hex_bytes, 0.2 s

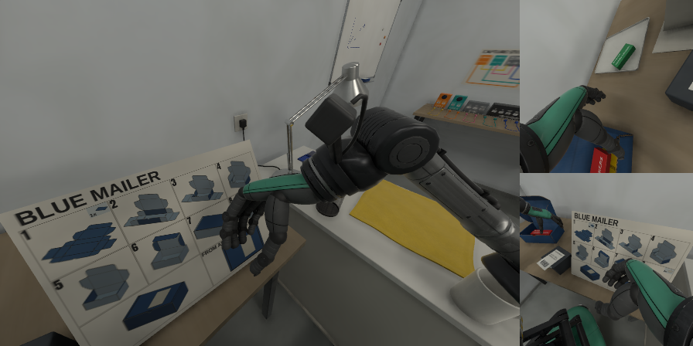R -18 231 135, -34 80 -49, -71 12 69, 40, tips 15 19 124, 21 75 125, 4 74 125, -12 75 122, -28 77 109. L -546 334 28, -17 99 -3, 7 -2 -100, 96, tips 15 14 122, 21 -107 123, 4 -108 125, -13 -108 121, -28 -105 102. Base. Camera 1205, 1 58 82, 100 -2 0

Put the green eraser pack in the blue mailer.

80080080080080080094B80080080080080080080080080080080080080080080086B6018518967C19A10007FF82C7ED8027D87EE7FF7CF7E67FF7D17E18037D47DE800800800
